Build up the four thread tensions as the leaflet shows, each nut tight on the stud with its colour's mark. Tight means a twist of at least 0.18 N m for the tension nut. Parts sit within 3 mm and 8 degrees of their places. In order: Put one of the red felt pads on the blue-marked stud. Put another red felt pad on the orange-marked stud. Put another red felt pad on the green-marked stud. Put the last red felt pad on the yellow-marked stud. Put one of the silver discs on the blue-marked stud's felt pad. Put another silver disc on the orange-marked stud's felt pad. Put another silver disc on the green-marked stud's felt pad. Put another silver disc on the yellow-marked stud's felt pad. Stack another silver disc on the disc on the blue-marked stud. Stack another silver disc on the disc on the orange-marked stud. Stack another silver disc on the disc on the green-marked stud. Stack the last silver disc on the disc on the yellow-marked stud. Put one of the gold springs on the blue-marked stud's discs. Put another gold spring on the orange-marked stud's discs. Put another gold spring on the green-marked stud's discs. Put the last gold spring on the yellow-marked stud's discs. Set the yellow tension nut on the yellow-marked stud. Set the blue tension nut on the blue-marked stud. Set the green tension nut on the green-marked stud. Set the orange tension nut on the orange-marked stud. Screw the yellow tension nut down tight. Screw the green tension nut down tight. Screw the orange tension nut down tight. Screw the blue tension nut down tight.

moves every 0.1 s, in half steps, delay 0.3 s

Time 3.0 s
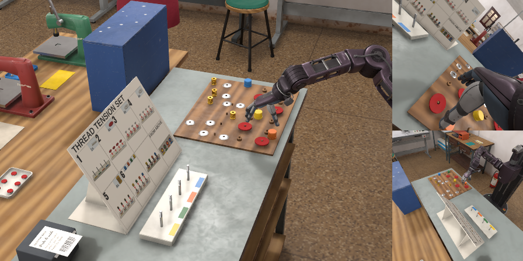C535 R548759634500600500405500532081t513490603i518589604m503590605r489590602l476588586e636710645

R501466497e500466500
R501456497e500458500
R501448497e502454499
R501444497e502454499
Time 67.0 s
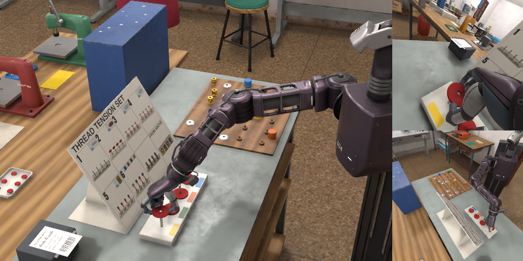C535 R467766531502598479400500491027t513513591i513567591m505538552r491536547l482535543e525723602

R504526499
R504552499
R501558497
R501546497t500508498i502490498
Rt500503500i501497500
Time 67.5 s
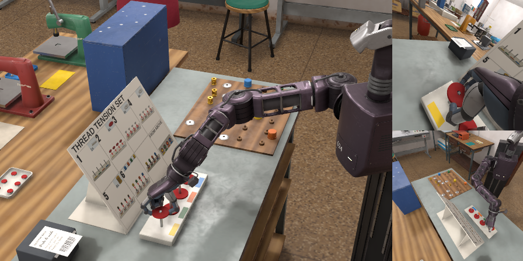C535 R467768531502598479400500491027t513513591i513567591m505538552r491536547l482535543e525725601

R502502499t499499500i500501500
R502492499t500497501i499503500
R502492499t500499500i499500500
R502492499t500498501i499501501
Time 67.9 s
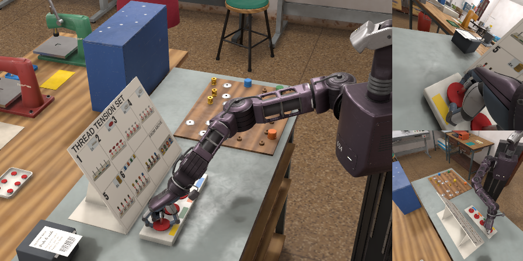C535 R467778531502598479400500492028t513512591i514568592m505538552r491536547l482535543e526730600

R502492499t500495505i500507508m500499502r500500501l500500501
Rt500492507m500499505r500499504l500498504
Rm500500506r500499503l500499503
Rm500500505r500499505l501498503
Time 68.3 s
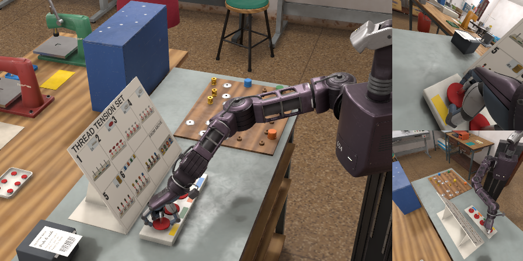C535 R467777531502598479400500491031t513510592i513570592m505538552r491536547l482535543e526729601

Rm500500505r500499504l501499504
R504494499r500499504
R504472499r500500502
R502444499m500500501r500500501e495466504
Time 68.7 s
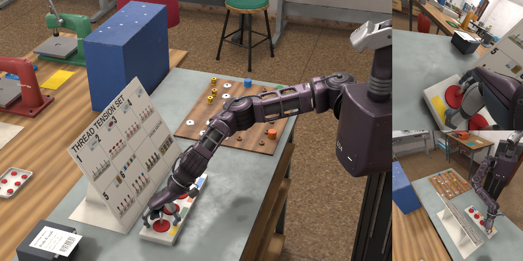C535 R467776531502598479400500491042t513503599i513577600m505537558r492535551l482533546e526729601

R502416499e493448503
R505400507t500503497i500495494
R520416539500496500500t500505494
R534446575500492500500i500496494
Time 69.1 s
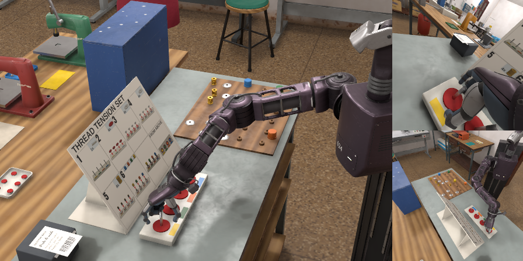C535 R467771531502598479400500491042t513502599i513577600m505537562r492534555l482532549e525726601

R543476597500490500500t500504495i500496496
R547494606502488499500t500504497
R549506605501488497500i500498500
R550510603501488497500t500508499i501494499m500500498r500500499l500501499e539502614
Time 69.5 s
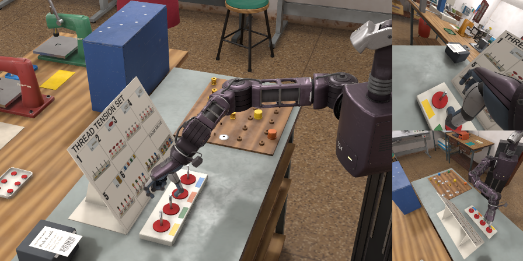C535 R471754539502598479401500489035t513507594i513571594m505537562r492534555l482532550e524717612

R548512604500486500500t500503499i500496499m500499500r500500501l500501500
R549512605499486498500t500499500i500501500m500500501r500500501l500500501
R549512605501486497500
R549512605501486497500
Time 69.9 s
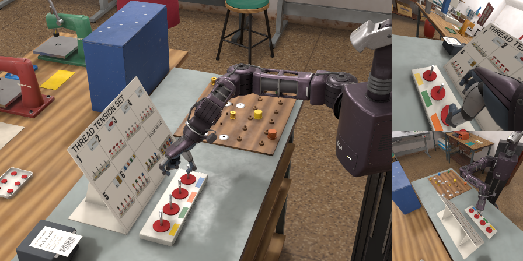C535 R481754562503598480402499481027t513512591i513567592m505537562r492534555l482533549e530718637

R548512604502486499500
R548512604500486500500e589488581
R548512604499486498500
R546512604499486498500
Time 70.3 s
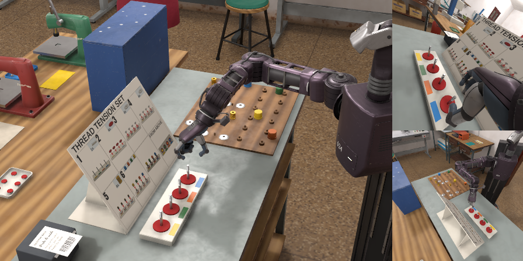C535 R490757584506598480404500471028t513511591i513567592m505537563r492534556l482533550e544719659

R546514604502486499500
R546512602502488499500
R548512604502488499500
R545514601500488500500
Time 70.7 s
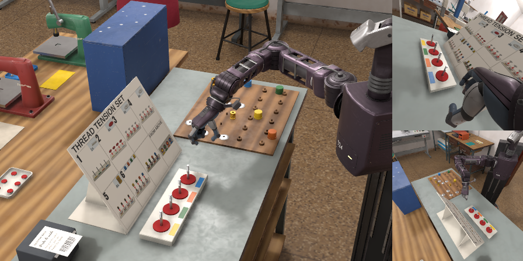C535 R501759607508598480408500462029t513511591i513568592m505537563r492534556l482533550e564717674

R543522595499490498500
R537528582501492497500
R526532560502494499500
R514532535
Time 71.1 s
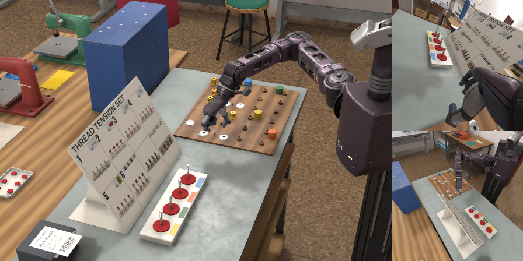C535 R510762629509598481411499453029t513511591i513568592m505537563r492534556l482533550e584713682

R506520515
R503508503
hold
hold
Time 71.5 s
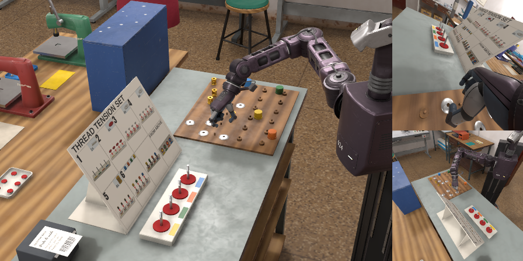C535 R516768643510598482413500450029t513511591i513568592m505537563r492534556l482533550e593711684

hold
R499498496500498500500
R499510496
R499532498
R499546498
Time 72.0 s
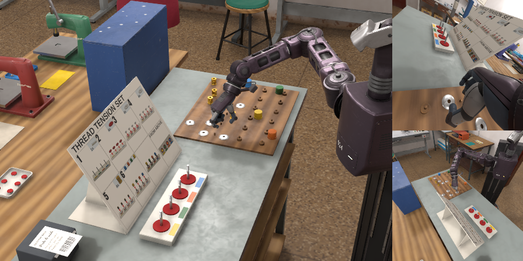C535 R517770644511598482414500450029t513511591i513568592m505537563r492534556l482533550e593711684

R501548497
R501540497
R499526498
R499514498
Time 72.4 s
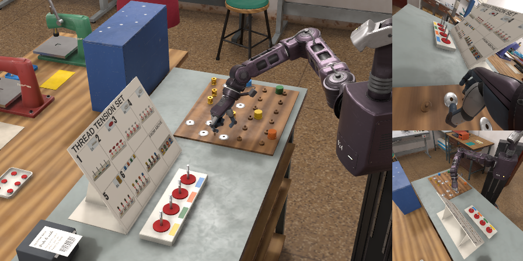C535 R517775644511598482414500449029t513511591i513568592m505537563r492534556l482533550e591712683

R501506497
hold
hold
Rt501506500i501495500
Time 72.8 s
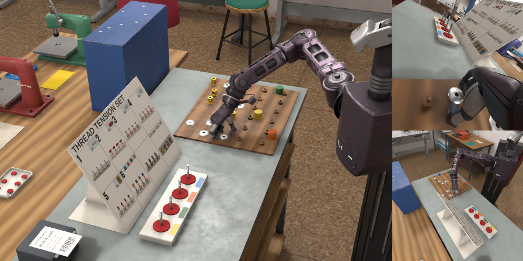C535 R516782644511598482414500449029t513511591i513568592m505537563r492534556l482533550e589713683

hold
Ri501495500
Ri500495500
Ri500496500
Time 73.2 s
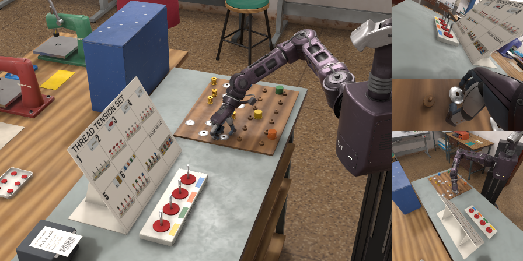C535 R517782644511598482414500449025t513514591i514565592m505537563r492534556l482533550e589713683

Rt500499500i500499500
Rt500501499i501497499m500500499r500500499l500500499
Rm500500497r500500498l500500498
R499496498t500504499i501494499r500500497
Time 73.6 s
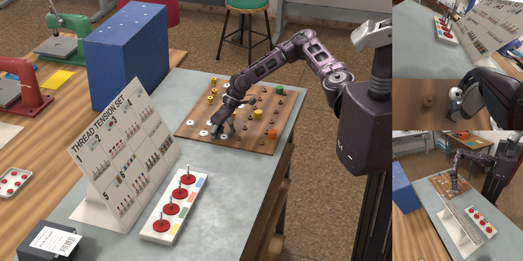C535 R517782644511598482414500449020t514516591i514561592m505537563r492534556l482533550e589713683

R501490497i500494498m500500497l500500498
R501480497t500505499i500493498m500500497r500500498l501500498
R501470497t500506498i501492497r500500498
R499464498m500500497r500500498l501501498
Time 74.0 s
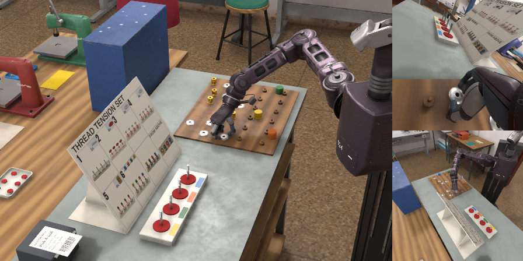C535 R517781644511598482414500449019t514516591i514560592m505537560r492534553l482533548e589713683

R499460498r500500498
R499466498
Rm500500498r500500498l500500498
R501496497
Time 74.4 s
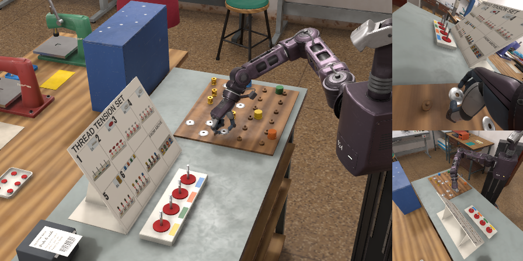C535 R517775644511598482414500449019t514516591i514560592m505537556r492534551l483533546e591712683

Re503510503
Rm500501498r500501498l500501499
hold
hold
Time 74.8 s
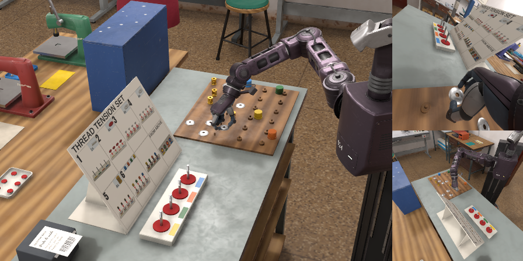C535 R517772644511598482414500449019t514516591i514560592m505537554r492534549l482533544e592711684

hold
hold
R499500496r499501499l500501500
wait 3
R495480487500504500500
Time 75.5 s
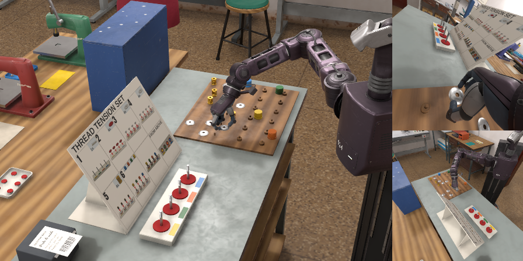C535 R517772643511598482414500449020t514516591i514560592m505538552r492535547l482535543e592712684

R487464473500506500500
R475460448500512500500
R464464426500518500500
R458470411500524500500
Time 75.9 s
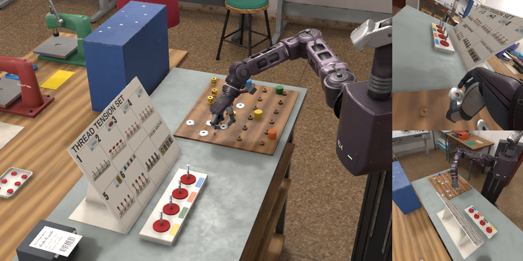C535 R516769642510598482413500451020t514516591i514560592m505538552r491536547l482535543e592712684

R456478406500528500500t500508497i501491497r500501500
R454484406500528500500t500509497i501490496
R454486406499530503500t500510497i502489496
R454488406499530503500t500512496i502487495
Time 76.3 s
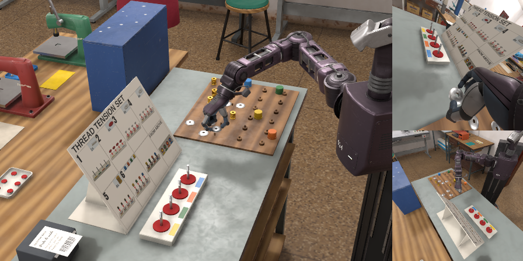C535 R507762624508598481406501466020t514517591i514560592m505538552r491536547l482535543e579714681

R455488404500530500500t501513495i503486494
R456490406500530500500t501514495
R456492408500528500500
R459498415501524502500i501486494e424506429
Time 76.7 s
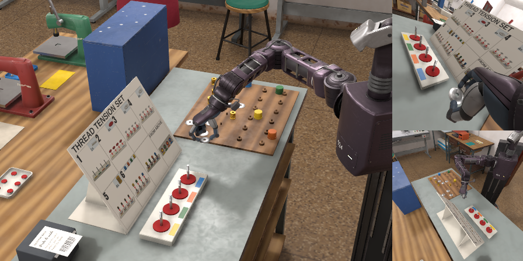C535 R498760607503598479401500484020t513517591i514560592m505538552r491536547l482535543e564717675

R465504424501520502500i501486494e435498429
R476514445500514500500e458496450
R487520467500510500500t501514495e477502470
R496514484t501512496i502488495e491504489
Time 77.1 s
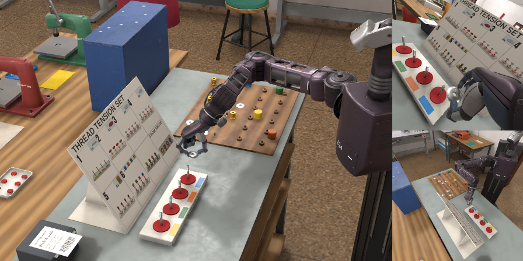C535 R488759588500598480400500503019t514517591i514559592m505538552r491536547l482535543e545720659

Rt500508497i501491497e496498495
Rt500506497i501493497
hold
hold
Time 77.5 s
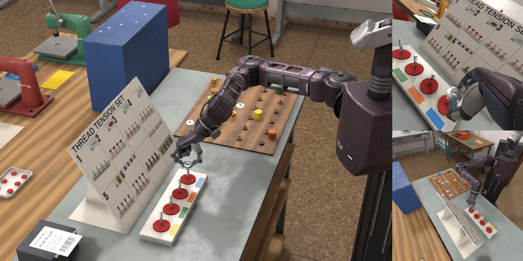C535 R485762582498598480400500509019t514517591i514559592m505538552r491536547l482535543e538720651

hold
hold
R503498501
hold
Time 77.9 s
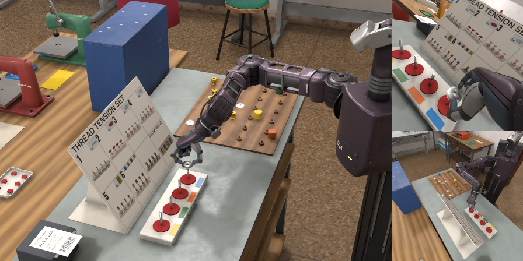C535 R485762582498598480400500509018t514518591i514559592m505538552r491536547l482535543e538719651

hold
R503498497
hold
R503498501
R502500506
R504502505
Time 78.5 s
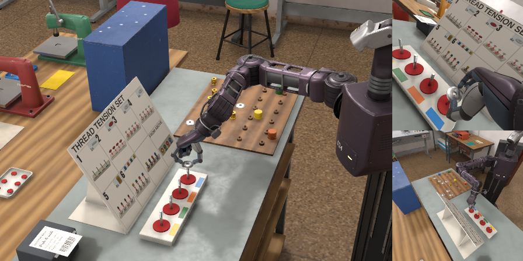C535 R485762582498598480400500509018t514518591i514559592m505538552r491536547l482535543e538719651

R503502503
R502506499
R502510499
R502508499
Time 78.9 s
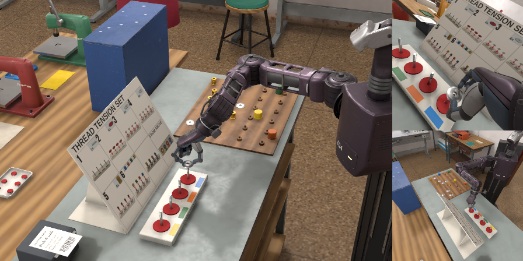C535 R486762583498598480400500509018t514518591i514559592m505538552r491536547l482535543e539720652

hold
hold
hold
R501526497
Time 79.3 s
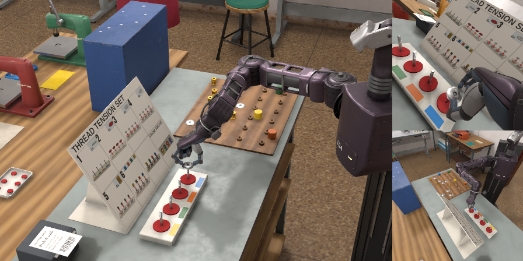C535 R486764583498598480400500509018t514518591i514559592m505538552r491536547l482535543e539720652

R501552497
R502558499
R502546499t499504499i501494498
R504524499t500501499i501498499
R503508497t500499500i500501500
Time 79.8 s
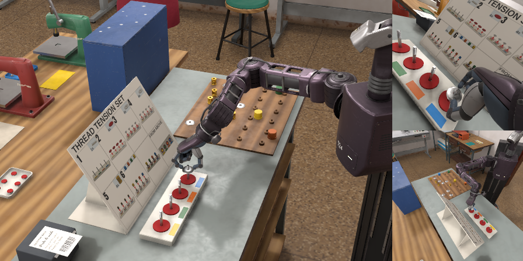C535 R486770583499598480400500509018t514518591i514559592m505538552r491536547l482535543e539723652

Rt500496500i500503500
R502498499t499494500i499506500
Rt499494500i499508500m500499504r500498502l500498502
Ri499506499m500498506r500499502l500499502
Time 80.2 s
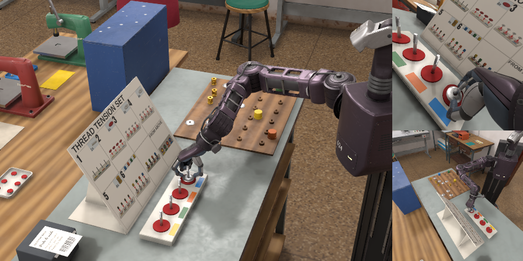C535 R486776583498598480400500509019t514517591i514560592m505538552r491536547l482535543e539726651

Rm500499507r500498505l500498504
Rm500500505
Rm500500504l500500502
Ri500499500r500500502l501500501
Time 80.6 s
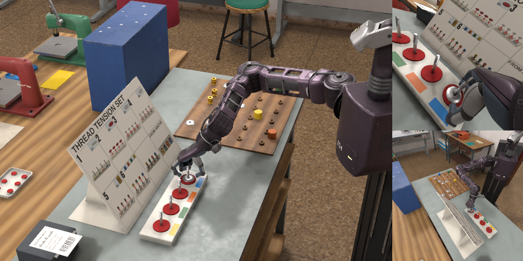C535 R486776583498598480400500509029t513511591i513567592m505537556r491535549l482534544e540726652

Rl501500501
Rr500500502l500500501
R501494497t500501500r500500502l500500501
R501474497l500500501
R502450499
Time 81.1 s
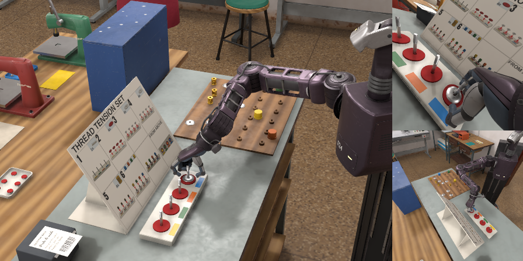C535 R486776583498598480400500509029t513510591i513568591m505536562r491534553l482533548e540726652

R503424501l501500501
R506410510500498500500e506448515
R519428542500494500500e531448544
R531458576500490500500e558466569
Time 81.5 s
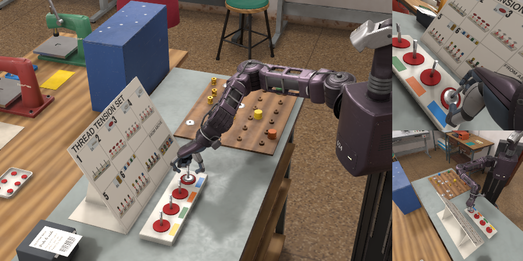C535 R486771583498598480400500509028t513511591i513567591m505536562r491534555l482533549e539724652

R536486595500488500500
R536500600500486500500
R532510601500484500500
R526512602500484500500
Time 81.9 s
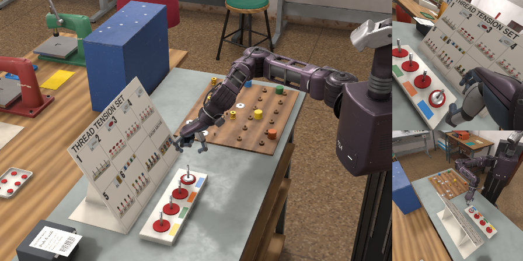C535 R490756595499598479400500504028t513511591i513567591m505536562r491534555l482533550e550715664

R520514604500484500500
R518514603501484497500
R513516602502486499500
R511520601500486500500
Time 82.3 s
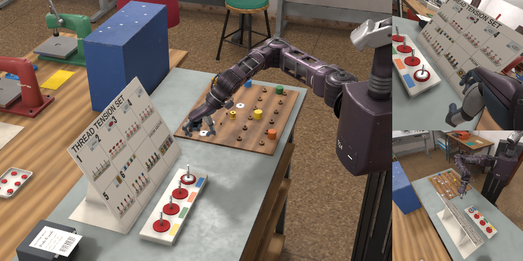C535 R495758614501598479400499494028t513511591i513567591m505536562r491534555l482533550e565715675

R508526594500488500500
R503530583502490499500
R501532556502492499500
R500532532
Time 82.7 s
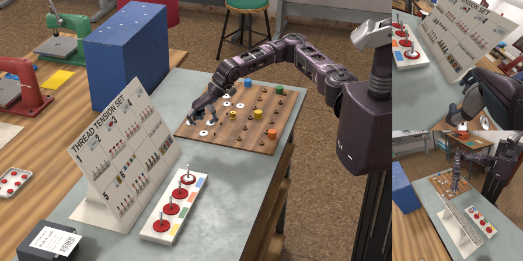C535 R499762636503598479401500483028t513511591i513567591m505536562r491534555l482533550e579714681

R499520513
hold
hold
hold
